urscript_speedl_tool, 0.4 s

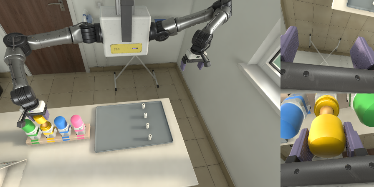R -486 736 451, 0 100 0, -99 0 -14, 55. L 323 571 710, 0 100 0, -99 0 -15, 94. Base. Camera 940, 4 76 65, 100 -5 0

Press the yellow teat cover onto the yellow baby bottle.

speedl(in_tool([0.021, -0.001, 0.065, 0.00, 0.00, 0.00]), a=5) # right
rq_move(133) # right
speedl(in_tool([0.000, 0.000, 0.000, 0.00, 0.00, 0.00]), a=5) # left
rq_move(0) # left
set_base([0.000, 0.000, 0.000])
